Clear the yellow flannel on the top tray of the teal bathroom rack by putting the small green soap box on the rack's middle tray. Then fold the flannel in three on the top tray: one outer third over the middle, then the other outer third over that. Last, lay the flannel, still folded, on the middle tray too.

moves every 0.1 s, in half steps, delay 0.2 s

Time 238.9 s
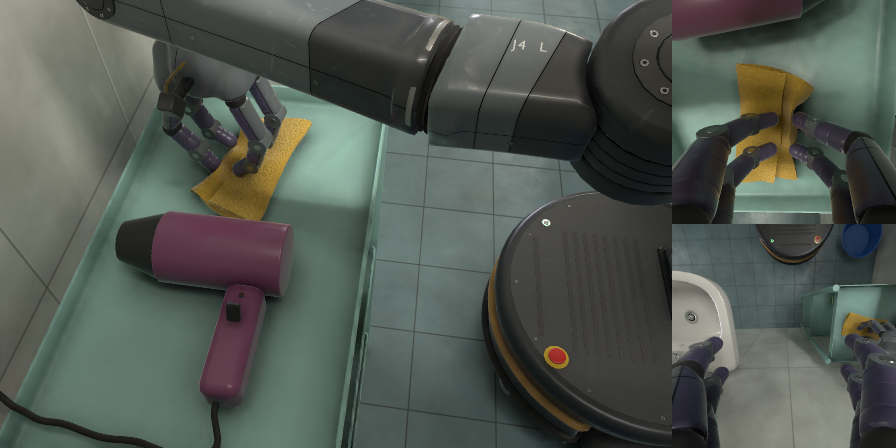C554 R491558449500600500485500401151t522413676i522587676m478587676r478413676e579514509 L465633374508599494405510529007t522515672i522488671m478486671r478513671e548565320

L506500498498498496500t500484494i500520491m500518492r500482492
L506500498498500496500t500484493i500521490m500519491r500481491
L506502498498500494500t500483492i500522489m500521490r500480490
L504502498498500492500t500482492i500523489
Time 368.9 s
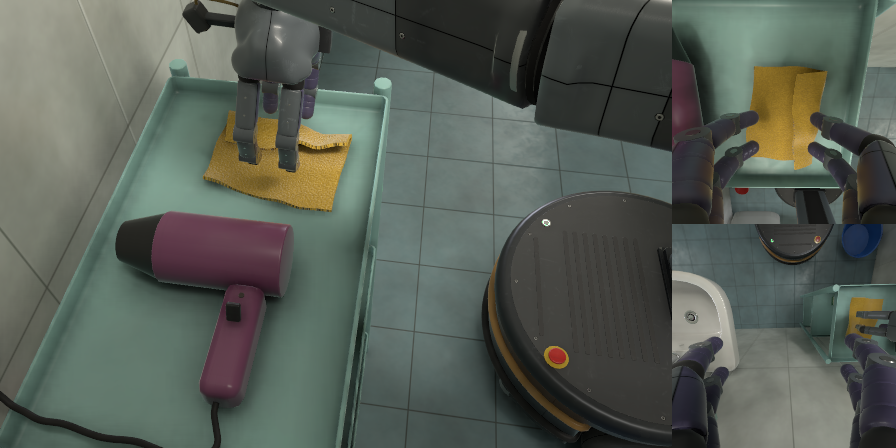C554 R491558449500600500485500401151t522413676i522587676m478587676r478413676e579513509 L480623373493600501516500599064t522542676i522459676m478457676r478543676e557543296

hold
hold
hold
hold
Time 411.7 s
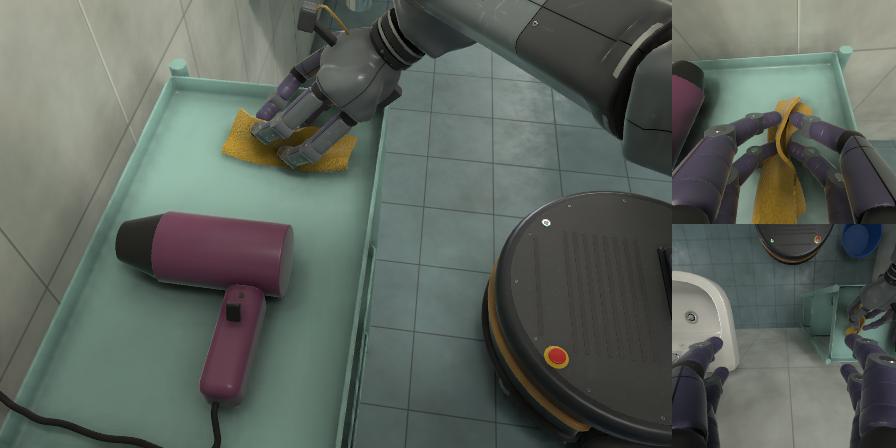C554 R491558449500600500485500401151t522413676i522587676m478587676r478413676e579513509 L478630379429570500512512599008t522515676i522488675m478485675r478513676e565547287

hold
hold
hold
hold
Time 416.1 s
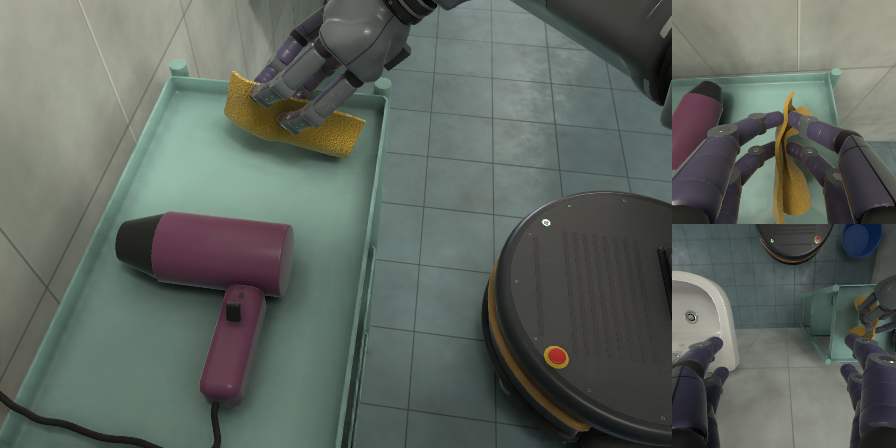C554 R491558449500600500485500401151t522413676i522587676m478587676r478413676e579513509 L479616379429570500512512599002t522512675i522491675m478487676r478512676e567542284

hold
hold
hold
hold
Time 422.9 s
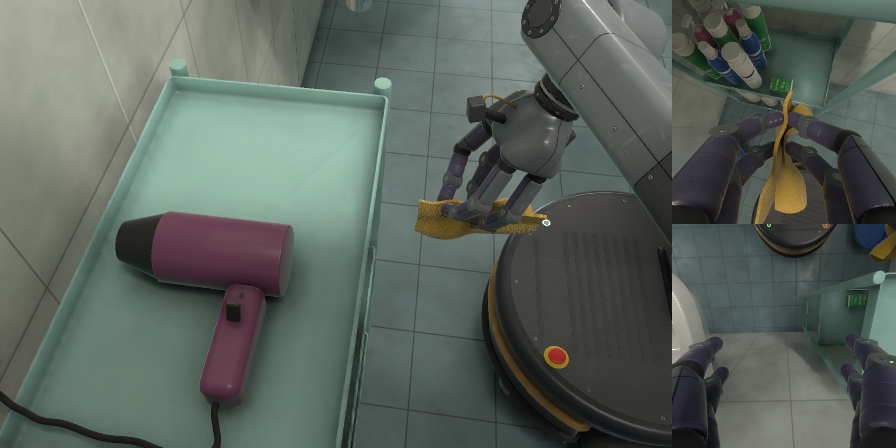C554 R491603449500600500485500401151t522413676i522587676m478587676r478413676e579558509 L538655368456589489493509599001t522512676i522491675m478486676r478511676e583585271

L502584504500516510500t500491496i500511495m500514494r500486494
L502586504500516512500t500490495i500513494m500516493r500485493
L498588504500516512500t500489495i500515493m500518492r500483492e496524504
L492586506500516512500t500488494i500517492m500519491r500481491e488522510
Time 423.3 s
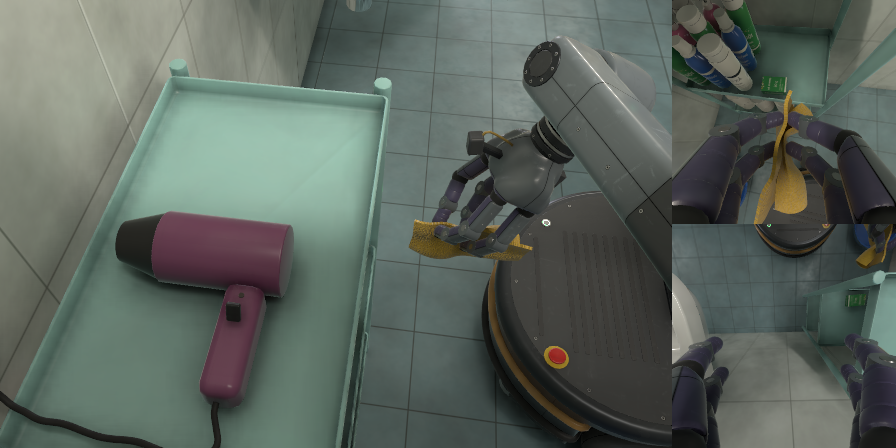C554 R491603449500600500485500401151t522413676i522587676m478587676r478413676e579558509 L538670369449586493502509600001t522512676i522491675m478487676r478511676e584589271

L476580507500516514500e482518512
L458570507500514514500i500516493m500519492e480520514
L438552509502510512500e478518516
L424534510502508512500
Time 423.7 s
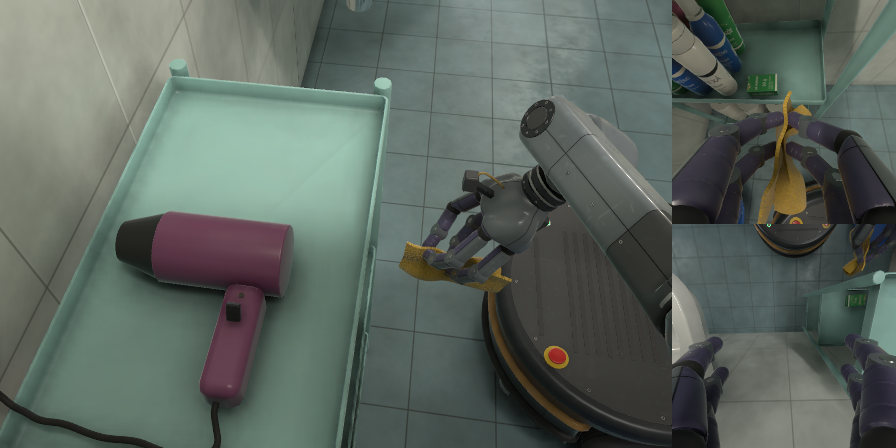C554 R491603449500600500485500401151t522413676i522587676m478587676r478413676e579558509 L535689371441581500513510599001t522512675i522492674m478487676r478511676e581594273

L416522510502506510500
L414514512502506510500
L414510510502504510500
L414510510502504510500e473502525
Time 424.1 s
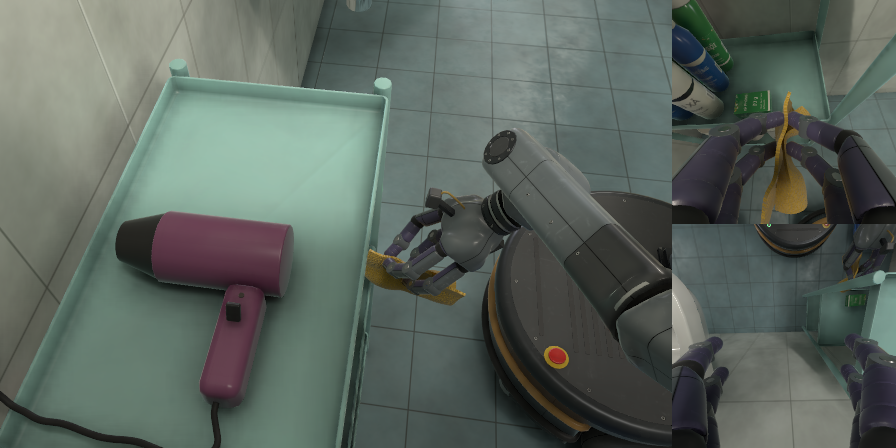C554 R491603449500600500485500401151t522413676i522587676m478587676r478413676e579558509 L519698373434575504518510598001t522512675i522492674m478488676r478511676e576598277

L414512510502504510500e472500523
L416512510502504508500e474502523
L426520510502504506500
L436528507
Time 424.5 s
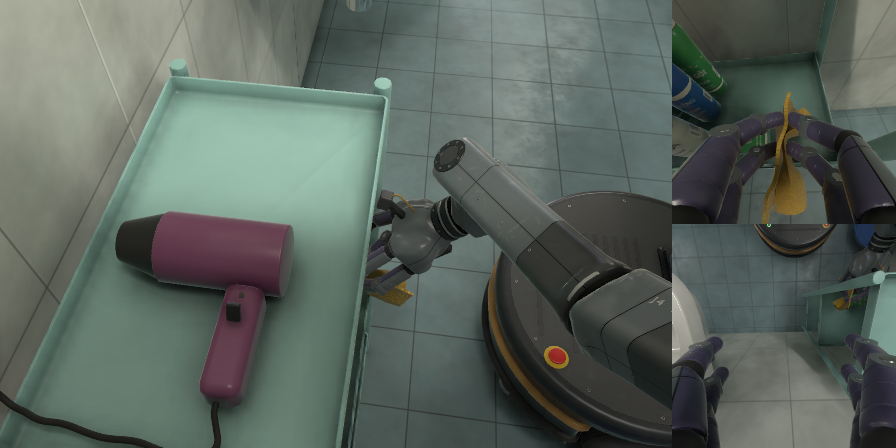C554 R491603449500600500485500401151t522413676i522587676m478587676r478413676e579558509 L500700376429570507520510597001t522512675i522492674m478488675r478511676e570598283

L452532505500502504500
L468526505
L486516502
Lt500489496i500513495m500516494r500484493
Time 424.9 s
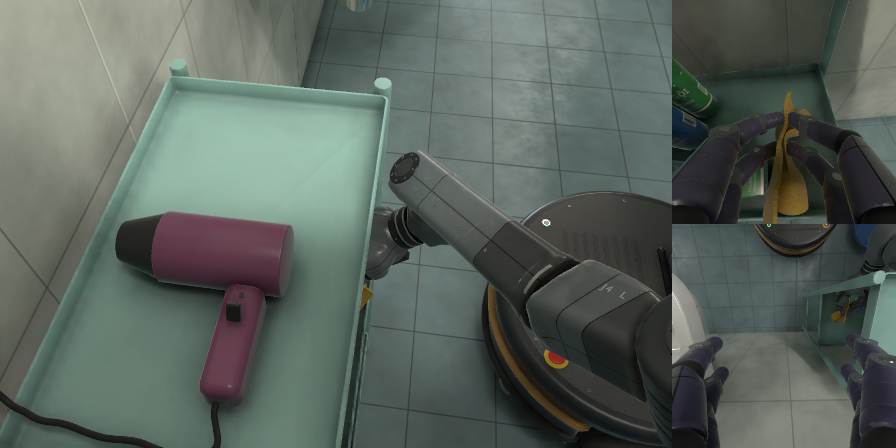C554 R491603449500600500485500401151t522413676i522587676m478587676r478413676e579558509 L486706378427568509521510597001t522512675i522492674m478488675r478511676e564601288

Lt500491496i500512495m500514494r500485493
L500500500t500495498i500506498m500508497r500491497
hold
hold
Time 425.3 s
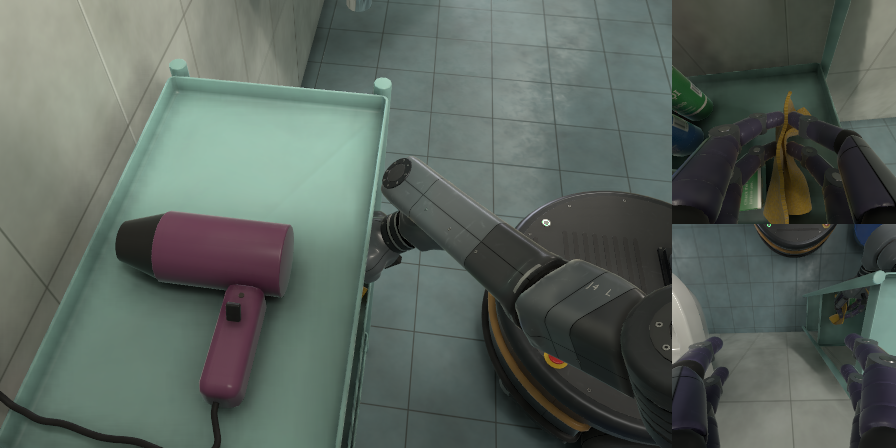C554 R491603449500600500485500401151t522413676i522587676m478587676r478413676e579558509 L484708378427567509522510597001t522512676i522492675m478488676r478511676e563602290

Lr500490496
hold
hold
hold
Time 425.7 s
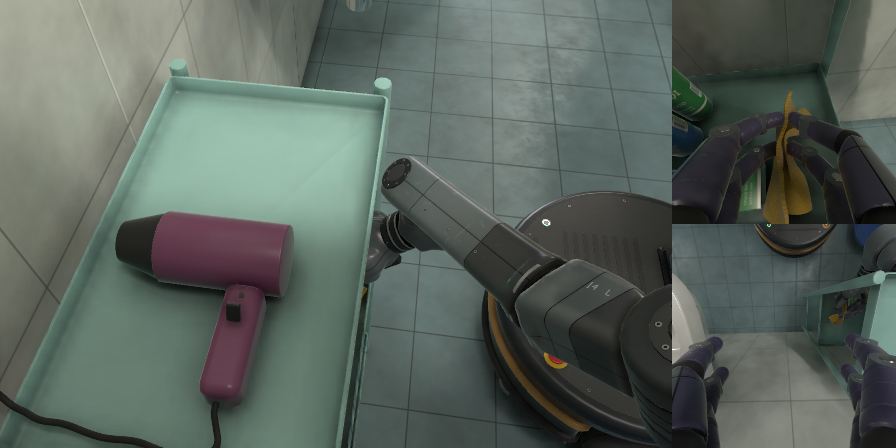C554 R491603449500600500485500401151t522413676i522587676m478587676r478413676e579558509 L484708378427567509522510597001t522512676i522492675m478487676r478512676e563603290

hold
hold
hold
hold
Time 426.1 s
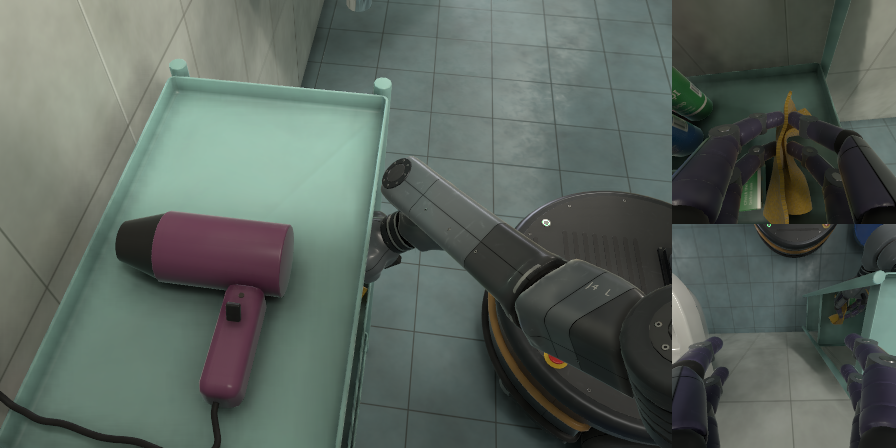C554 R491603449500600500485500401151t522413676i522587676m478587676r478413676e579558509 L484708378427567509522510597001t522512676i522492675m478487676r478512676e563603290

hold
hold
hold
hold
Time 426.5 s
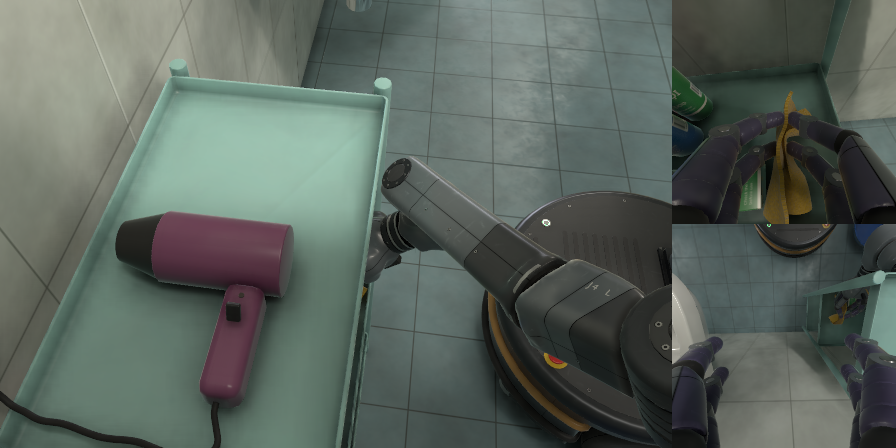C554 R491603449500600500485500401151t522413676i522587676m478587676r478413676e579558509 L484708378427567509522510597001t522512676i522492675m478487676r478512676e563603290

hold
hold
hold
hold
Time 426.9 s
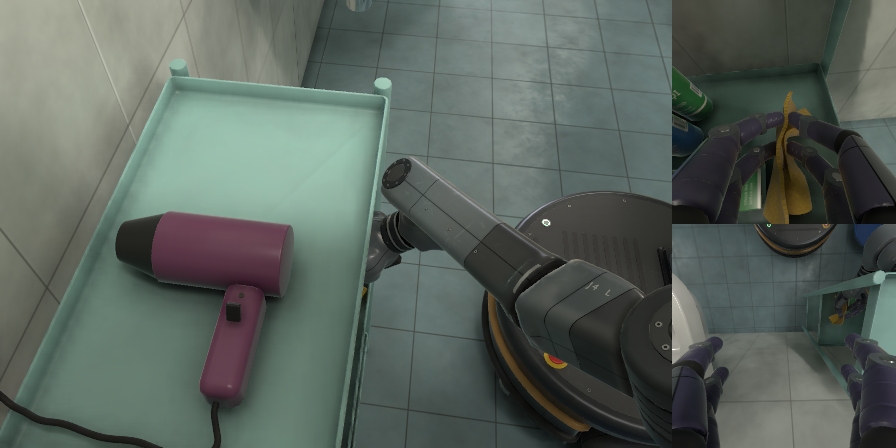C554 R491603449500600500485500401151t522413676i522587676m478587676r478413676e579558509 L484708378427567509522510597001t522512676i522492675m478487676r478512676e563603290

hold
hold
hold
hold
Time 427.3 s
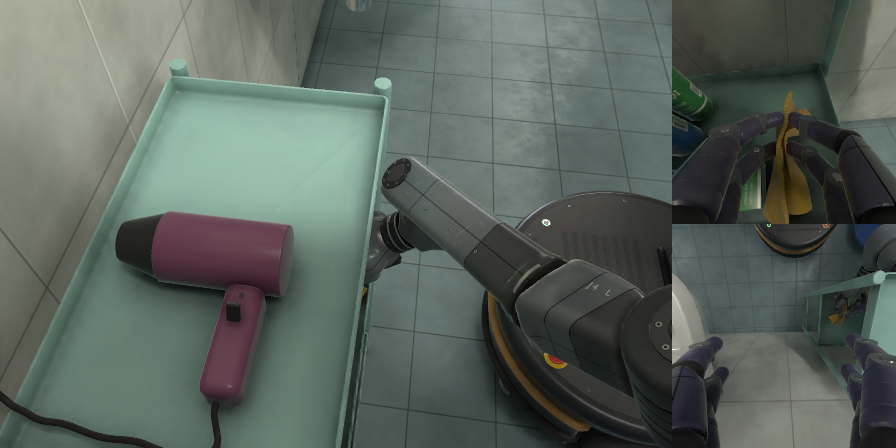C554 R491603449500600500485500401151t522413676i522587676m478587676r478413676e579558509 L484708378427567509522510597001t522512676i522492675m478487676r478512676e563603290

hold
hold
hold
hold
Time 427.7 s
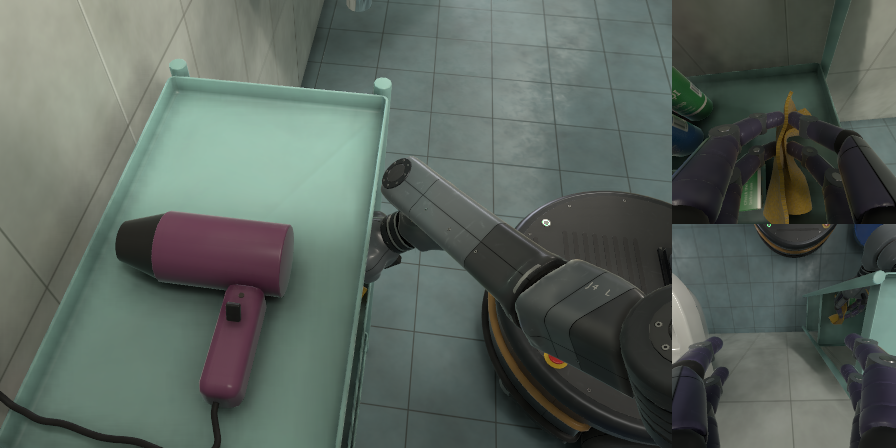C554 R491603449500600500485500401151t522413676i522587676m478587676r478413676e579558509 L484708378427567509522510597001t522512676i522492675m478487676r478512676e563603290

L498504504500500498500
L496510508
L496518512
L498522512
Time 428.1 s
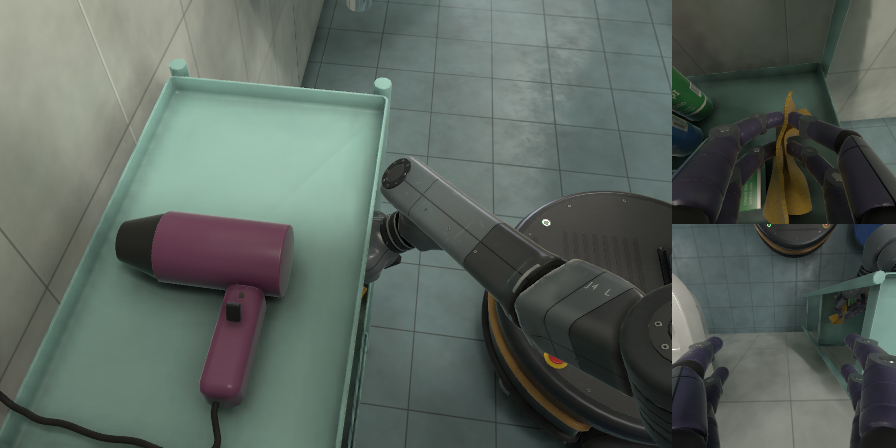C554 R491603449500600500485500401151t522413676i522587676m478587676r478413676e579558509 L484708378427568509522510597001t522512676i522492675m478487676r478512676e563603290

L498522508
L500518508
L500518508
L500516506
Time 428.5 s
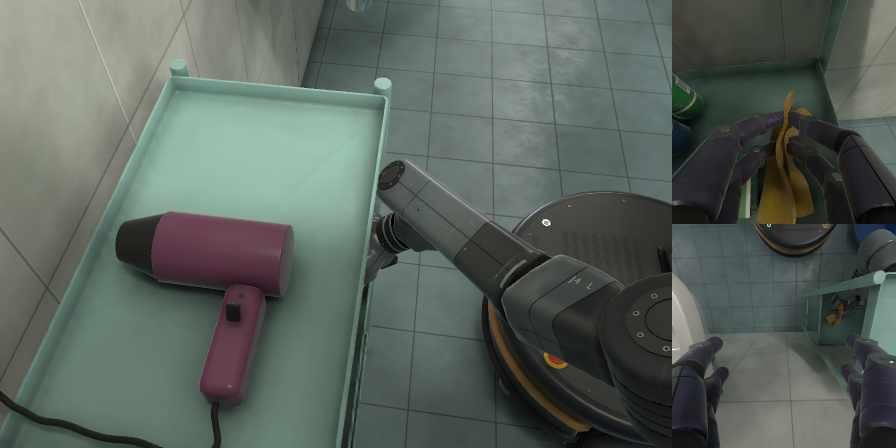C554 R491603449500600500485500401151t522413676i522587676m478587676r478413676e579558509 L483713381427568509522510597001t522512676i522492675m478487676r478512676e561605293

L502514504e492500510
L502510504e490496512
L500508504m500509497e492498510
Lt500493497i500507497m500510496r500490496e494500508
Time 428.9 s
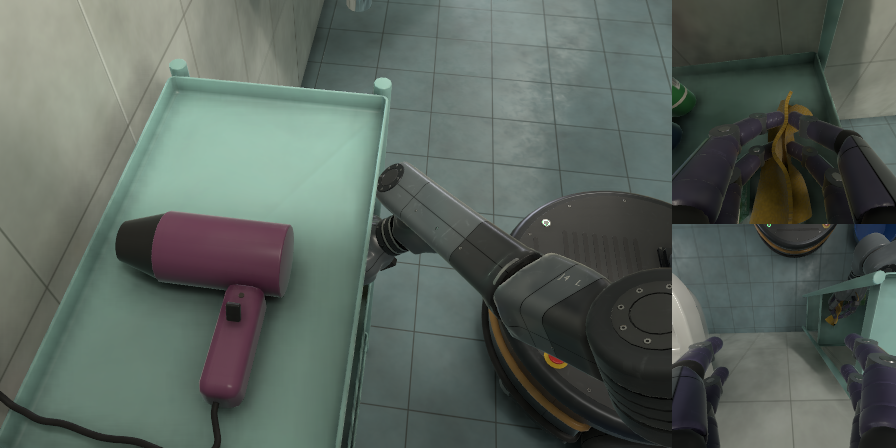C554 R491603449500600500485500401151t522413676i522587676m478587676r478413676e579558509 L483716382427568509522510597001t522512676i522492675m478487676r478512676e560607296

L502506502t500495498i500504498m500507497r500493497
L502506504t500500499i500497500m500501499r500500499
L502506504502500498500t500504500i500492501m500497500r500505500
L502506504504500498500r500506500
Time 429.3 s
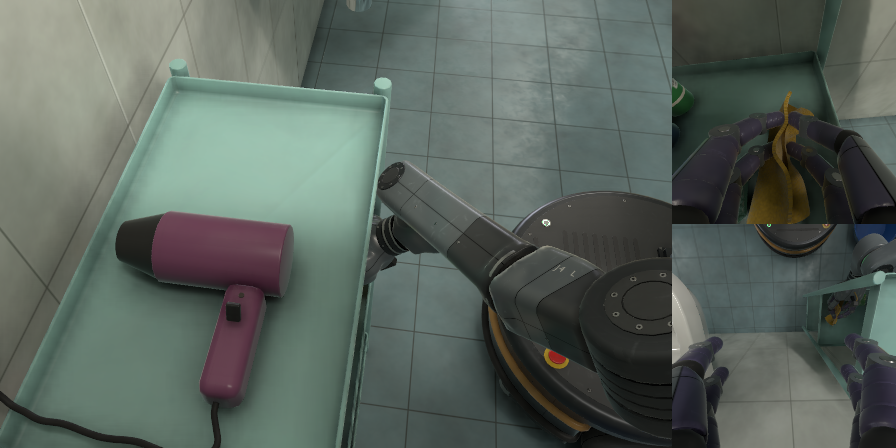C554 R491603449500600500485500401151t522413676i522587676m478587676r478413676e579558509 L483716383427568509522510597002t522512676i522491675m478487676r478511676e559606297

L502506504t500507501i500491501m500495501r500509501
L502504504504500500500i500495500m500495500r500510501
L502502506t500505500i500494500m500492500r500514501
L502502506502500498500i500497500m500492500r500513502
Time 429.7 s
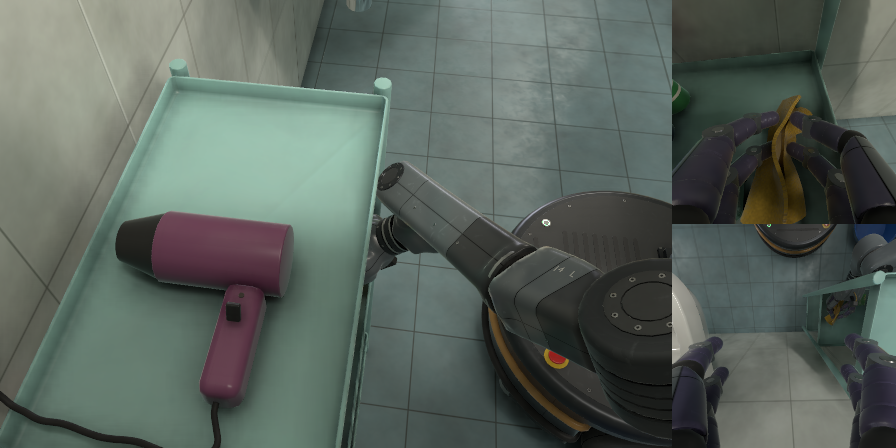C554 R491603449500600500485500401151t522413676i522587676m478587676r478413676e579558509 L483717383428568510522509597014t522517676i522484676m478483676r478513674e559606297

L500502504504500498500t500504500i500495500m500491501r500509501
L500500502508500498500t500504500i500495500m500491501r500502500
L500498500512500498500t500505500i500495500m500491501
L500498498514500498500t500504500i500496500m500491501r500501500
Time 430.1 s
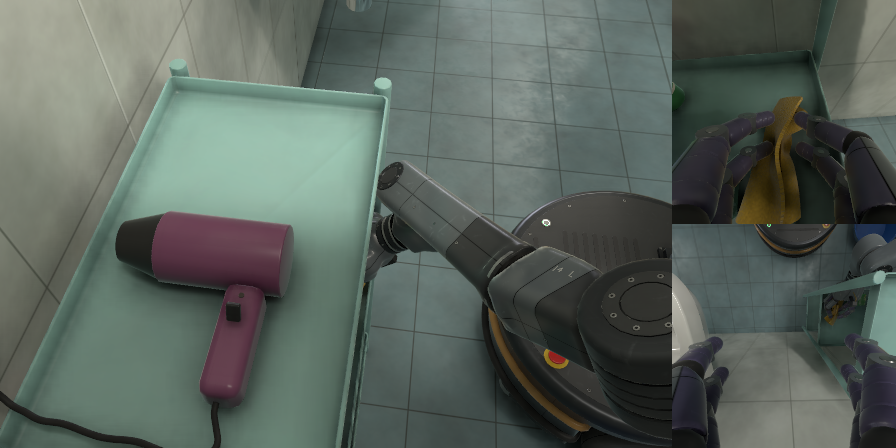C554 R491603449500600500485500401151t522413676i522587676m478587676r478413676e579558509 L484717385428569512522506597024t522522676i522478676m478476675r478527676e559606297

L500498498516500498500t500504500i500496500m500493500
L500498500518500496500t500504500i500496500m500493500r500503500
L500496498520500496500m500495500
L500496496520500496500i500498500r500502500
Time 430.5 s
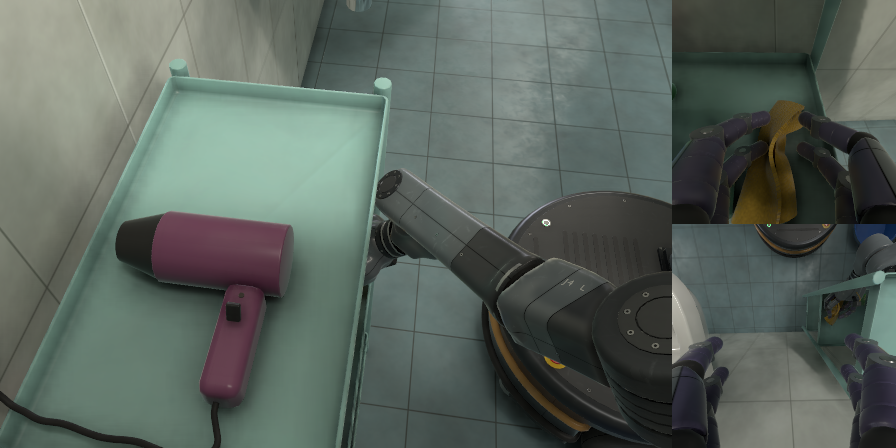C554 R491603449500600500485500401151t522413676i522587676m478587676r478413676e579558509 L484716385430569519522496597035t522527676i522473676m478469676r478528676e561606293

L500498496518500496500
L500498496516500498500m500499501
L500500496512500498500m500500501
Lm500501501
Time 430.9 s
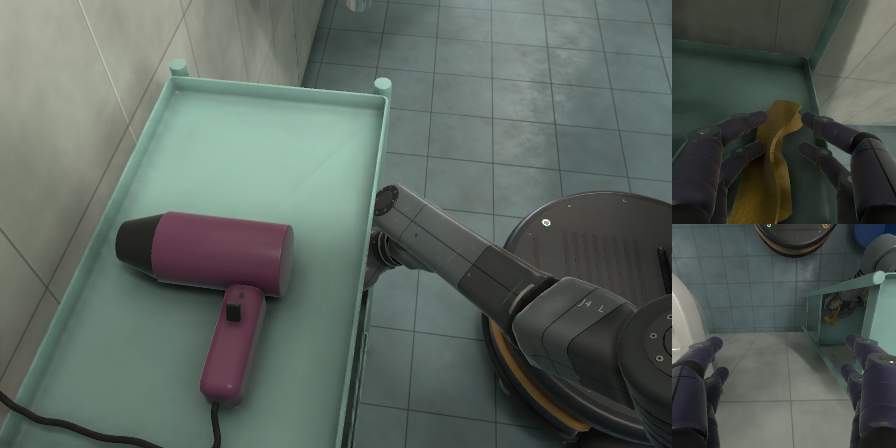C554 R491603449500600500485500401151t522413676i522587676m478587676r478413676e579558509 L484715385432568528521482596041t522530676i522470676m478465675r478530676e565606289

L500502500m500502501
hold
Lm500502500
L500498502m500502500
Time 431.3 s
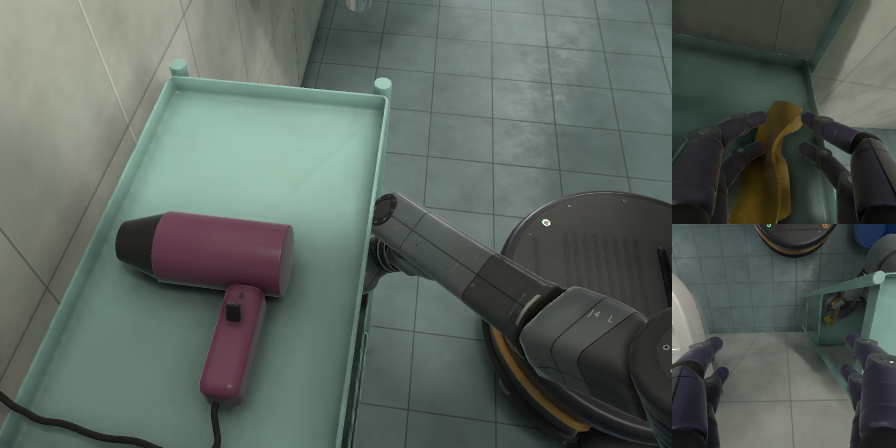C554 R491603449500600500485500401151t522413676i522587676m478587676r478413676e579558509 L484715384433567531521477595041t522530676i522470676m478466676r478530676e566606288

L500492502
L500484504498500502500
L502476504496500502500m500501500
L504472504492500502500e496480498
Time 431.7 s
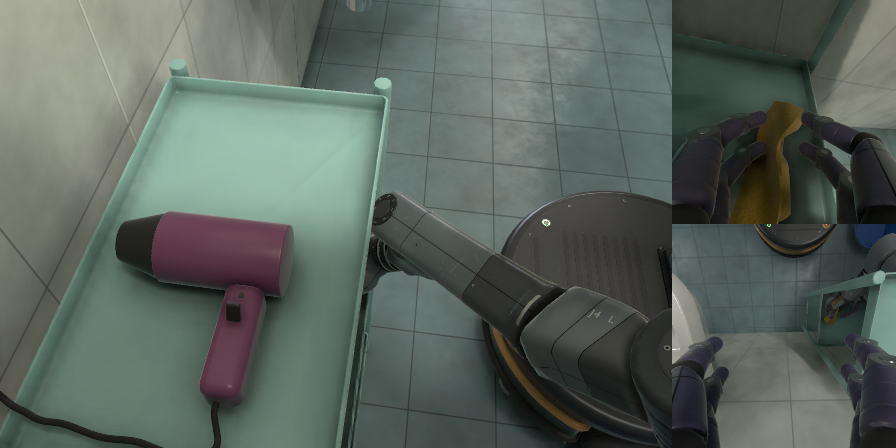C554 R491603449500600500485500401151t522413676i522587676m478587676r478413676e579558509 L484714385433567531521477595041t522530676i522470676m478469676r478530676e566606287

L504474502490500502500e492482504
L502484504492500502500
L500494500496500500500
hold
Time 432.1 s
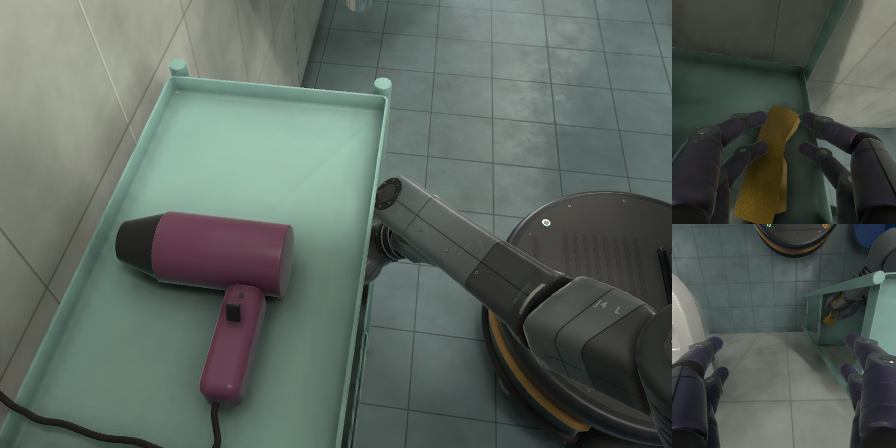C554 R491603449500600500485500401151t522413676i522587676m478587676r478413676e579558509 L485709385431567528521482596041t522530676i522470676m478469676r478530676e566603287

hold
hold
hold
hold
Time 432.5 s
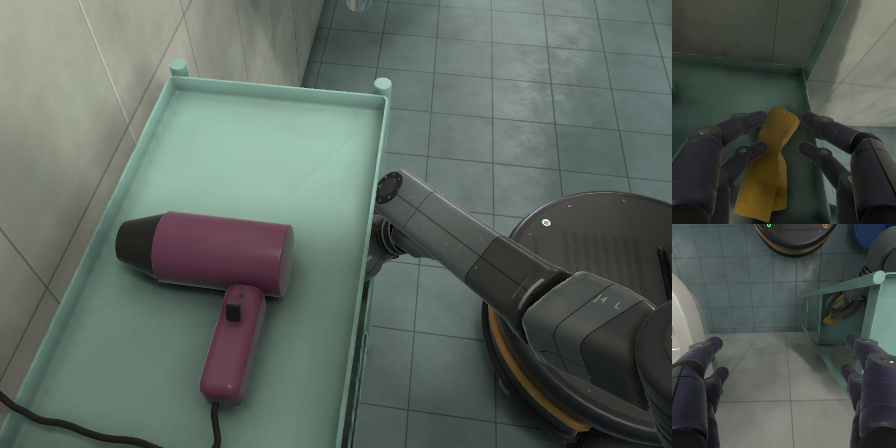C554 R491603449500600500485500401151t522413676i522587676m478587676r478413676e579558509 L485708385431568526521484596041t522530676i522470676m478469676r478530676e565602288

hold
hold
hold
hold
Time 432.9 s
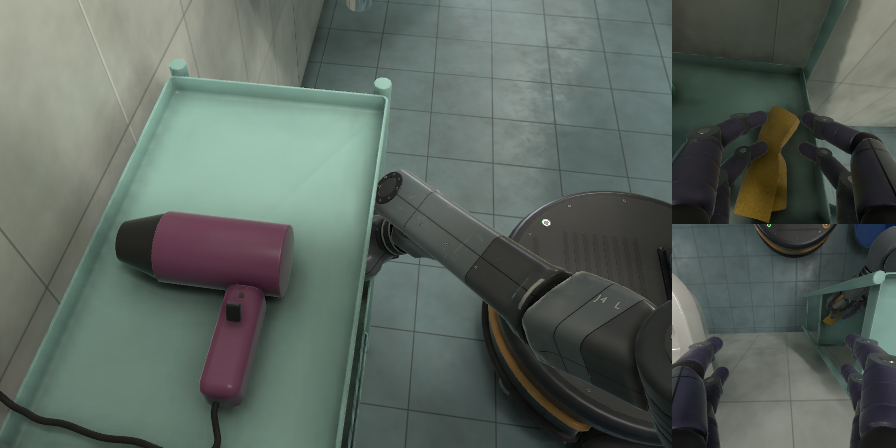C554 R491603449500600500485500401151t522413676i522587676m478587676r478413676e579558509 L485708385431568526521484596041t522530676i522470676m478469676r478530676e565602288

hold
hold
hold
hold
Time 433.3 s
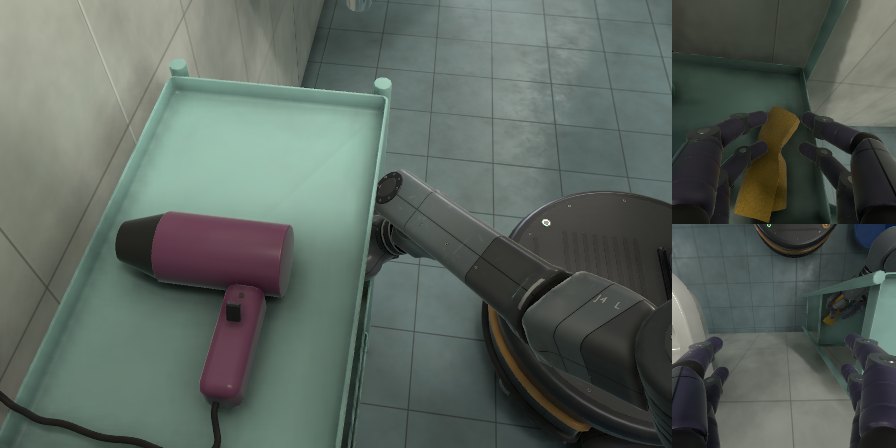C554 R491603449500600500485500401151t522413676i522587676m478587676r478413676e579558509 L485708385431568526521484596041t522530676i522470676m478469676r478530676e565602288

hold
hold
hold
hold
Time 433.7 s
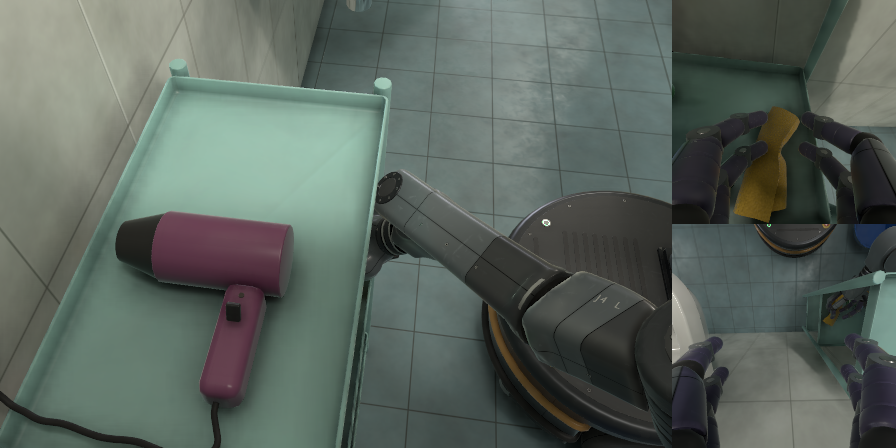C554 R491603449500600500485500401151t522413676i522587676m478587676r478413676e579558509 L485708385431568526521484596041t522530676i522470676m478469676r478530676e565602288

hold
hold
hold
hold
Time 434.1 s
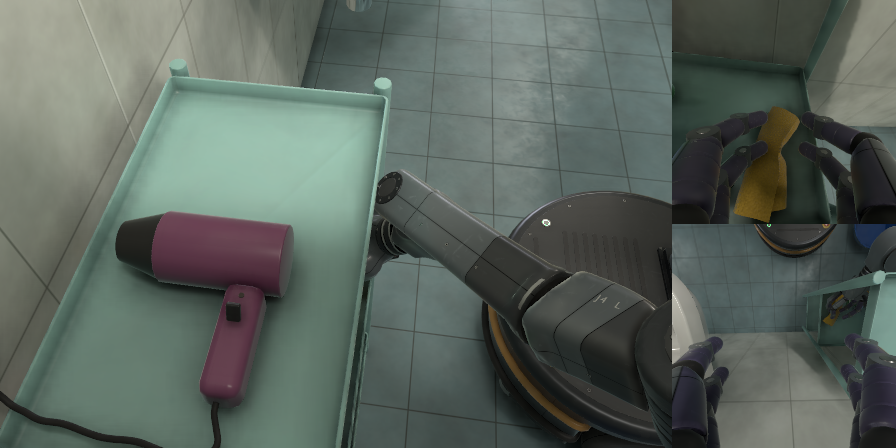C554 R491603449500600500485500401151t522413676i522587676m478587676r478413676e579558509 L485708385431568526521484596041t522530676i522470676m478469676r478530676e565602288

hold
hold
hold
hold
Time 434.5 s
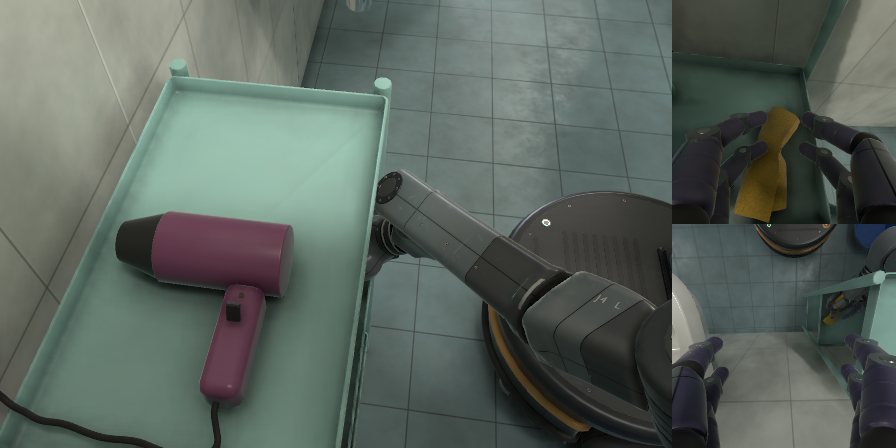C554 R491603449500600500485500401151t522413676i522587676m478587676r478413676e579558509 L485708385431568526521484596041t522530676i522470676m478469676r478530676e565602288

hold
hold
hold
Lt500499500i500501500m500502500r500499500
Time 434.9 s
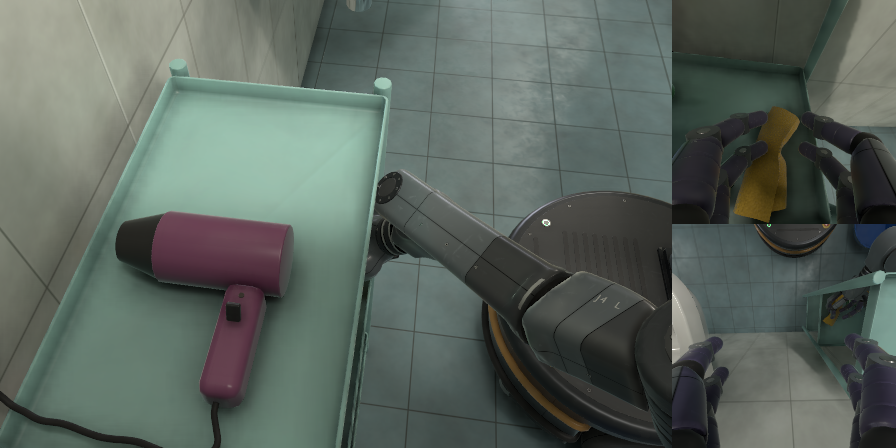C554 R491603449500600500485500401151t522413676i522587676m478587676r478413676e579558509 L485708385431568526521484596041t522530676i522470676m478469676r478530676e565602288

L500506500506500500500t500497499i500504499m500504499r500497499
L500510498512500498500t500494498i500509498m500509497r500491498
L500516496512500498500t500499500i500501500m500502500r500499500
L500518498510500498500t500497499i500505499m500505499r500495499
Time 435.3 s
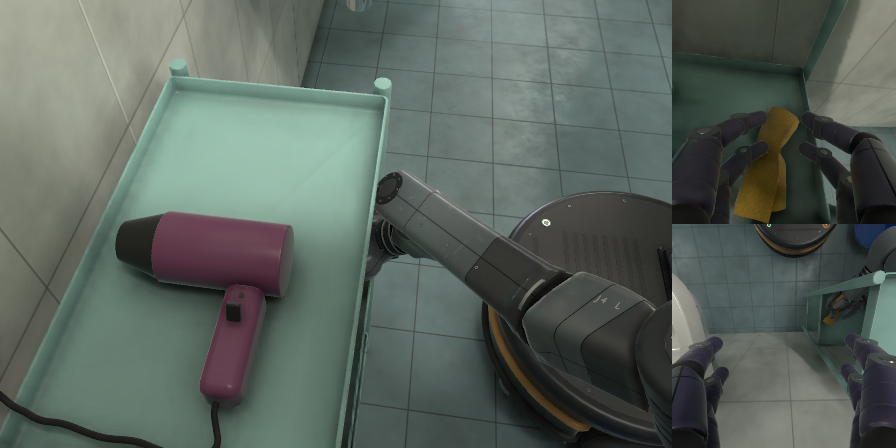C554 R491603449500600500485500401151t522413676i522587676m478587676r478413676e579558509 L484709385432567528521482596039t522529676i522471676m478471676r478529676e566603287

L500518502t500499501i500500501m500500501r500500501
L500516502504500500500t500498500i500504500m500503500r500496500
L500512504t500494498i500510497m500509497r500490497
L502508504502500500500t500499500i500501500m500501500r500499500
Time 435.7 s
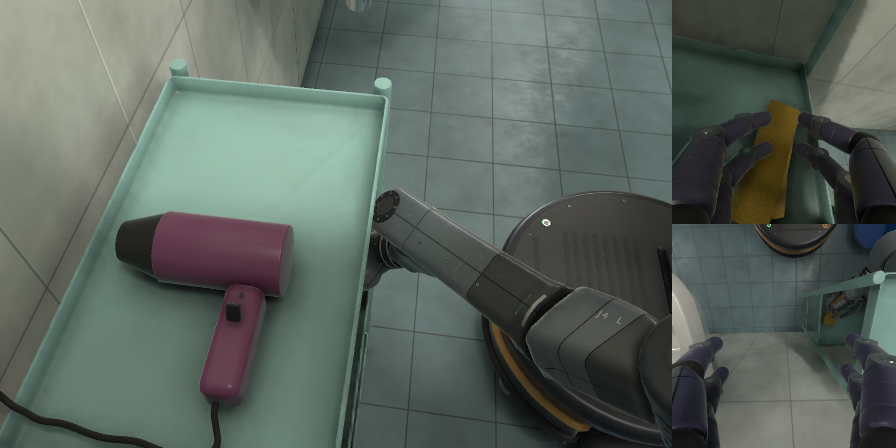C554 R491603449500600500485500401151t522413676i522587676m478587676r478413676e579558509 L485713385433567532521475595030t522525675i522476675m478476675r478524675e567605287

L502502510t500501501i500497501m500497501r500503501
L502500512
L502500514t500501501m500495502
L502500514
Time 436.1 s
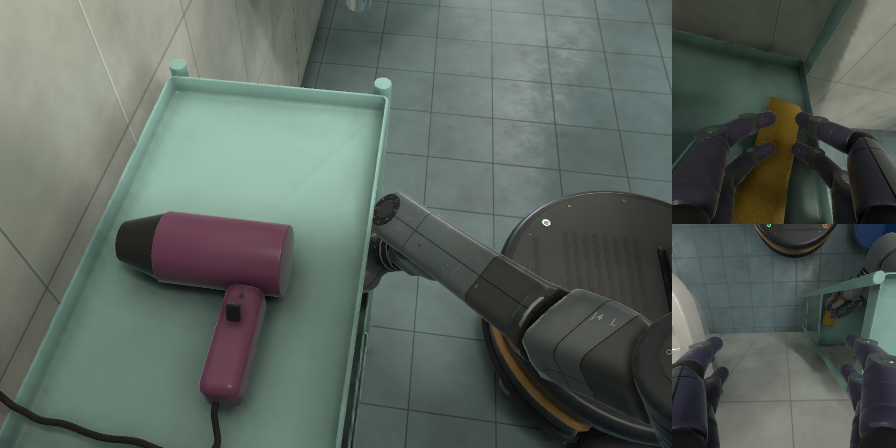C554 R491603449500600500485500401151t522413676i522587676m478587676r478413676e579558509 L485714386433566533521474594025t522523675i522479675m478479675r478521675e567607287

L500496510
L500490504t500502500i500498500m500497501r500502500
L504482498494500500500m500497500
L506476494488500502500t500504500i500496500m500495500r500504500
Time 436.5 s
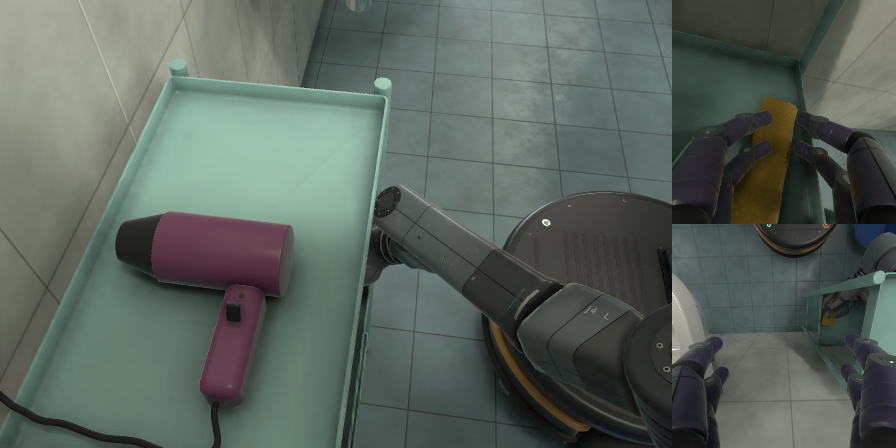C554 R491603449500600500485500401151t522413676i522587676m478587676r478413676e579558509 L485714389433566533521474594029t522524676i522476676m478475676r478524676e566607289

L508474490486500504500m500498499
L512478488484500502500
L508486490
L504496496496500500500
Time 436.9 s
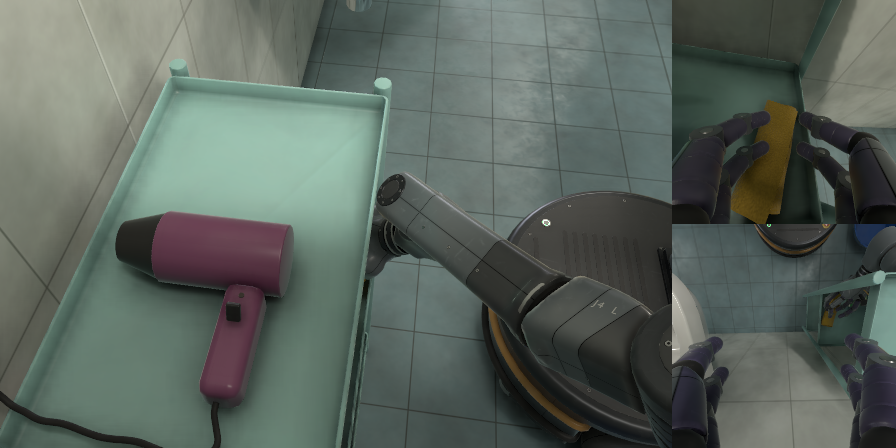C554 R491603449500600500485500401151t522413676i522587676m478587676r478413676e579558509 L486709388432567529521481596036t522528676i522473676m478471676r478527676e566605288

hold
hold
hold
hold
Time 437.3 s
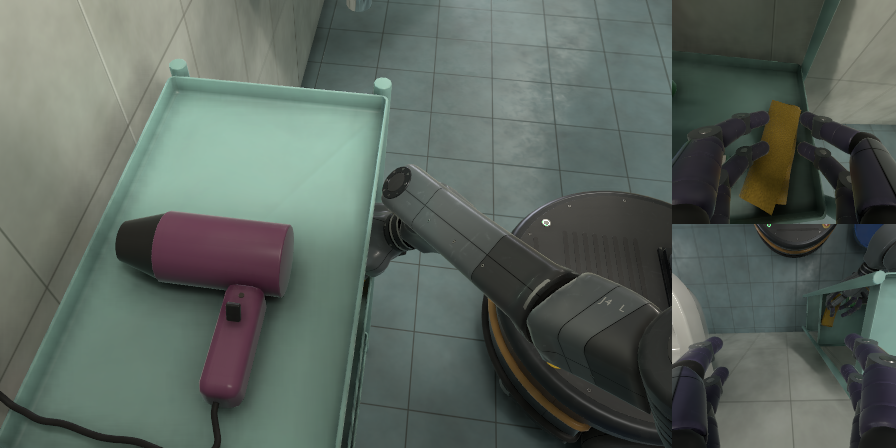C554 R491603449500600500485500401151t522413676i522587676m478587676r478413676e579558509 L487708386431568525521486597037t522529676i522472676m478471676r478528676e566603287

hold
hold
hold
hold
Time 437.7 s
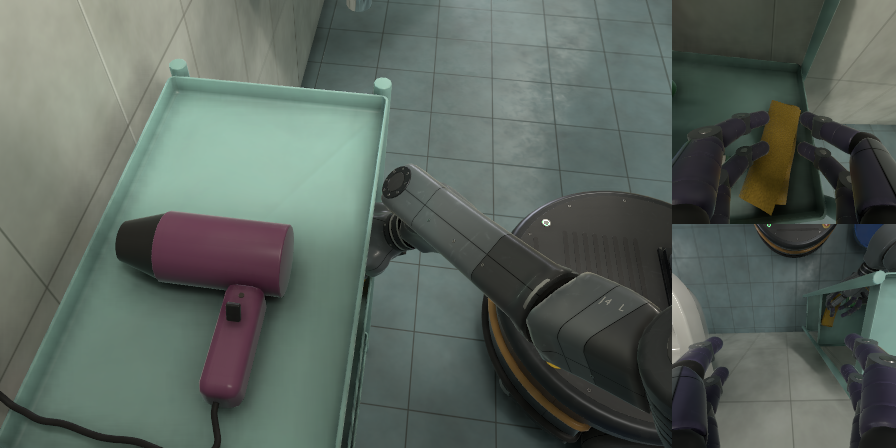C554 R491603449500600500485500401151t522413676i522587676m478587676r478413676e579558509 L487708386431568525521486597037t522529676i522472676m478471676r478528676e566603287

hold
hold
hold
hold
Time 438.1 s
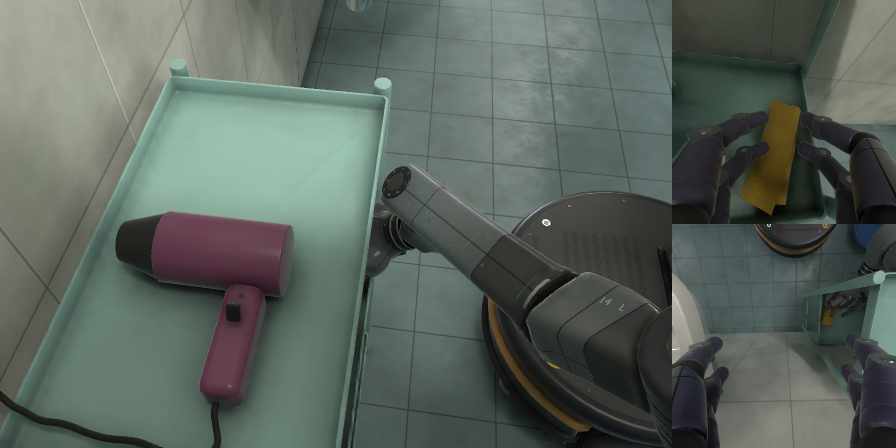C554 R491603449500600500485500401151t522413676i522587676m478587676r478413676e579558509 L487708386431568525521486597037t522529676i522472676m478471676r478528676e566603287

hold
hold
hold
hold
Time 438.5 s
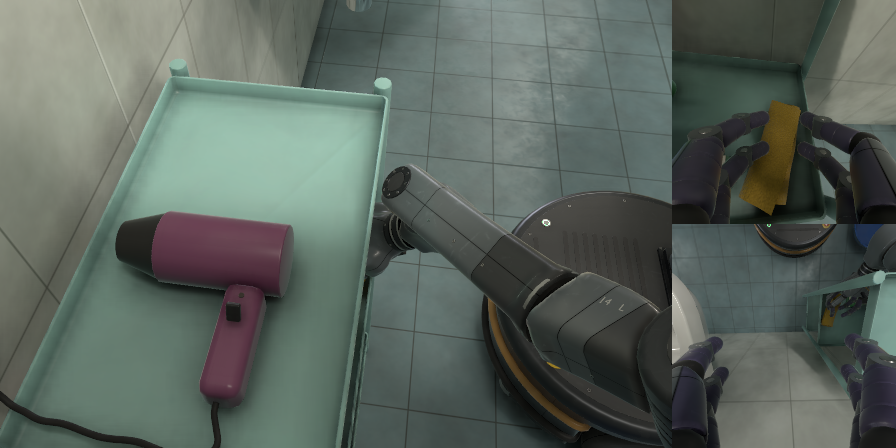C554 R491603449500600500485500401151t522413676i522587676m478587676r478413676e579558509 L487708386431568525521486597037t522529676i522472676m478471676r478528676e566603287

hold
hold
hold
hold
